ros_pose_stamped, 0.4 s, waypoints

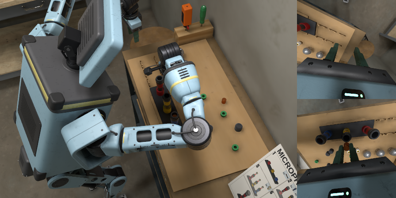R 420 -129 188, 0 -1 -100, 9 100 -1, 18. L 421 199 208, 0 0 -100, 1 100 0, 50. Base. Camera 23 -818 1291, 22 52 -83, 88 -48 -6
right_pose: {position: {x: 0.4198, y: -0.1293, z: 0.1880}, orientation: {x: -0.046, y: -0.999, z: 0.005, w: 0.001}}
right_gripper: {position: 0.0181}
left_pose: {position: {x: 0.4206, y: 0.1988, z: 0.2085}, orientation: {x: 0.007, y: 1.000, z: 0.001, w: 0.001}}
left_gripper: {position: 0.0499}
base: {forward: 0.0000, left: 0.0000, turn_left: 0.000}

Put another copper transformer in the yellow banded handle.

right_pose: {position: {x: 0.4197, y: -0.1269, z: 0.1853}, orientation: {x: -0.045, y: -0.999, z: 0.003, w: 0.000}}
right_gripper: {position: 0.0000}
left_pose: {position: {x: 0.4206, y: 0.1983, z: 0.2090}, orientation: {x: 0.007, y: 1.000, z: 0.001, w: 0.001}}
base: {forward: -0.0001, left: 0.0001, turn_left: 0.000}
